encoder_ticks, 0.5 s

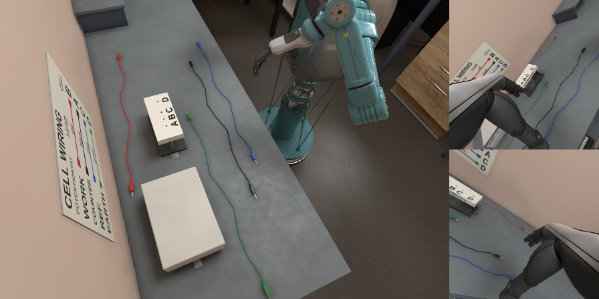R joints 110 5 -74 93 -113 104 -98, 470 39 1201, 0 0 -100, 100 0 0, 96, tips 15 -12 123, 21 106 124, 4 106 125. L joints 15 76 40 131 87 -107 32, 338 400 1190, 0 0 -100, -100 0 0, 96, tips 15 12 123, 21 -106 124, 4 -106 125. Torso joints 330. Base. Camera 555 971 1711, -8 -49 -87, -100 6 6
3302,2102,1210,3107,764,3236,934,96,15,-12,123,21,106,124,4,106,125,2213,2907,2508,3537,3042,836,2413,96,15,12,123,21,-106,124,4,-106,125,330,0,0,2048

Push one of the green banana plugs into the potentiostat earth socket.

3303,2100,1210,3106,764,3237,934,96,15,-12,123,21,106,124,4,106,125,2213,2904,2511,3536,3041,834,2411,96,15,12,123,21,-106,124,4,-106,125,330,34,105,2156
